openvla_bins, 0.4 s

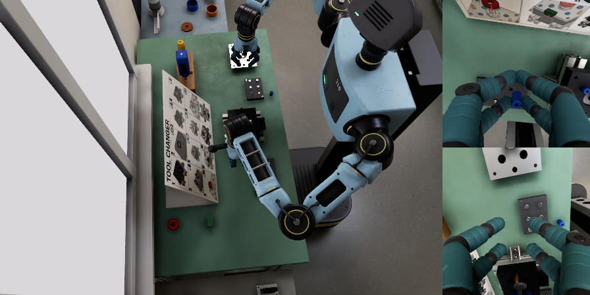R 91 -338 1363, 2 41 91, 100 6 -5, 26, tips 19 -21 131, 19 21 131, -19 21 131, -19 -21 131. L 52 35 1211, 2 42 91, -21 -89 41, 0, tips 19 5 130, 19 -6 130, -19 -12 130, -19 13 130. Base. Camera 2106, -2 -41 -91

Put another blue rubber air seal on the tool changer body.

128 128 128 128 128 128 60 128 128 128 128 128 128 128 128 128 128 128 128 122 71 152 128 141 156 0 128 128 128 128 128 128 128 128 128 128 128 128 128 128 128
